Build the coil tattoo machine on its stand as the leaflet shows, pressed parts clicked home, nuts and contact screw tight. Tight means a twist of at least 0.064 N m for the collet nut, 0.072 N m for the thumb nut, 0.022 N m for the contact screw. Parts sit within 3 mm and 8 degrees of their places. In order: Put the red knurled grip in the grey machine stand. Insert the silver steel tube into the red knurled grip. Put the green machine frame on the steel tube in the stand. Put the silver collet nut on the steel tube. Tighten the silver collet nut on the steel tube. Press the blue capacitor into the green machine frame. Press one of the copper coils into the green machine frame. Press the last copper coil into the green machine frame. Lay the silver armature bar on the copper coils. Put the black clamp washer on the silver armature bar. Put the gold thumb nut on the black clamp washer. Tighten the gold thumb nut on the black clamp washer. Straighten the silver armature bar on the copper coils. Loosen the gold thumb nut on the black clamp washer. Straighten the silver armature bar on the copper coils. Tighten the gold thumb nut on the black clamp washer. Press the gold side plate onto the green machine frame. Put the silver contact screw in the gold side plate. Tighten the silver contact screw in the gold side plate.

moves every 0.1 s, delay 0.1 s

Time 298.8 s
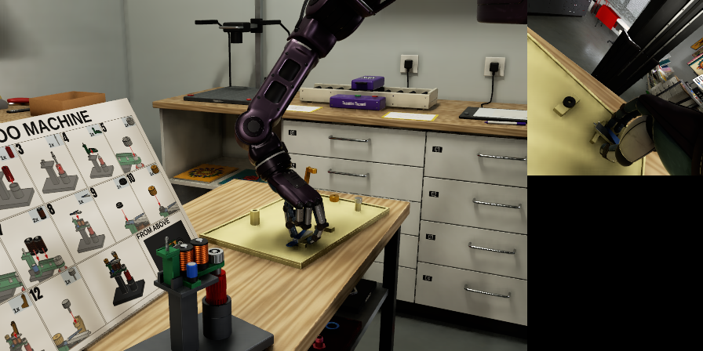C515 R519596489501600499582499443025t513521604i520558605m505558605r492534555l482533550e535500517

Rt500504500i500495500m500495500
hold
Rt500504500i500495500m500495500
Rt500503500i500495500m500494500
Rt500503500i500495500m500495500
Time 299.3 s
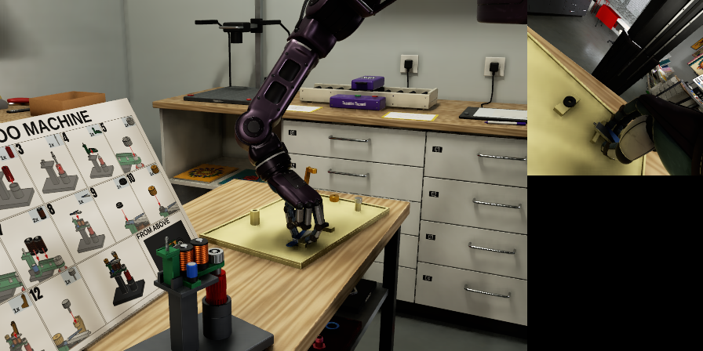C515 R520596489501600499582499443016t513524604i520553605m505553606r492534555l482533550e535500517

Rt500503501i500495500m500494500
Rt500503501i500495500m500494500
Rt500504500i500494500m500494500
R500499499t500503499i500498499m500498499
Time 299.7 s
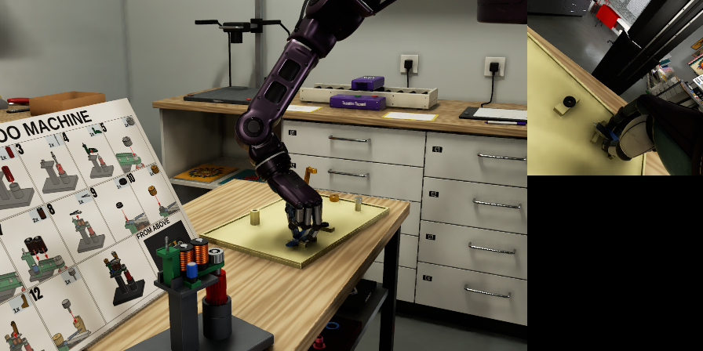C515 R520596489501600499582499443009t513526605i520548606m505547606r492534555l482533550e535500517

R500496499t500509497i499497498m500498497r500500499l500500499
R500493498t501511496m500497497r500500497l501500498
R500490498t501511497i499496499m500495498e498491504
R500489499l501500498
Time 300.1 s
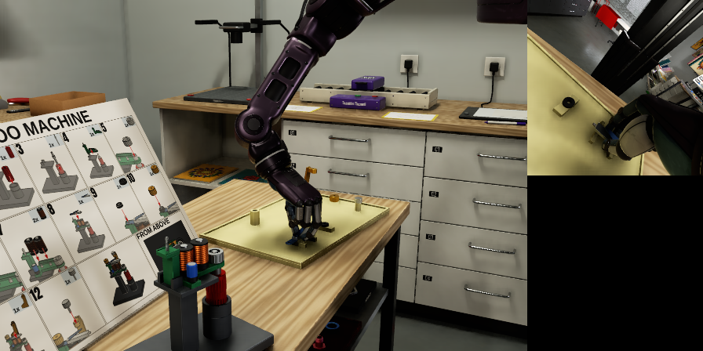C515 R519594489500600499582499443007t513528604i520548605m506547605r492534554l482533549e535498518

R501492500t501508498r500500498l500500498
hold
R501499499
Rt500509497i499495498r500500498l500500498
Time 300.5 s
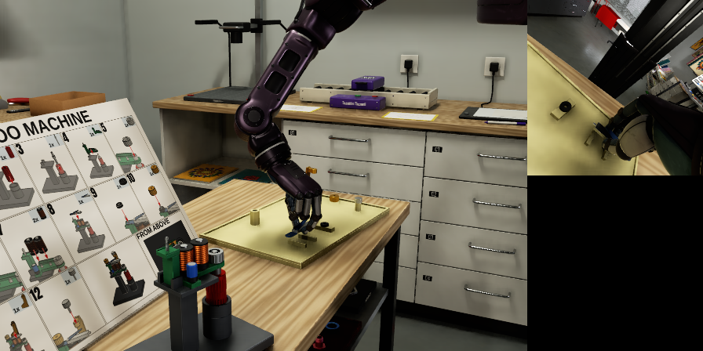C515 R519592489500600499582499443007t513527605i520547606m506547606r492534551l482533547e535497519

hold
R498495494
R495486485
R490478474499500499500r500501499l500501499
